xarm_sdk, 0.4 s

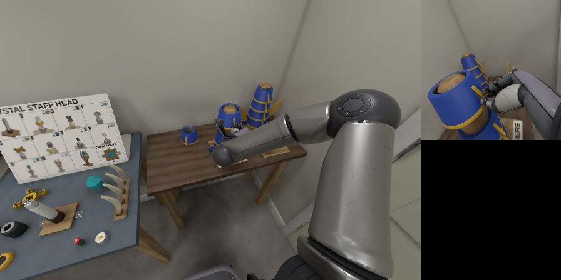R 556 -241 215, 92 -5 -38, -5 -100 1, 1, tips 12 30 104, 20 44 106, 5 45 105, -9 36 47. Base. Head -15 46. Camera 129 -23 628, 67 -18 -72, -26 -97 0
arm.set_servo_cartesian([556.3, -241.0, 214.9, 179.0, -67.6, -2.0])
arm.set_gripper_position(14)
arm.move_thumb(12.5, 30.4, 104.1)
arm.move_index(19.9, 43.7, 105.8)
arm.move_middle(5.2, 44.8, 104.6)
arm.move_ring(-8.6, 36.4, 47.1)
base.move(0.0, 0.0, 0.0)
head.move(-15.0, 46.0)

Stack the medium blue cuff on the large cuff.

arm.set_servo_cartesian([556.1, -241.4, 208.6, 178.9, -67.7, -2.0])
arm.set_gripper_position(0)
arm.move_thumb(19.3, 69.9, 78.4)
arm.move_index(13.2, 18.7, 90.9)
arm.move_middle(3.7, 27.9, 93.6)
arm.move_ring(-8.6, 36.5, 47.1)
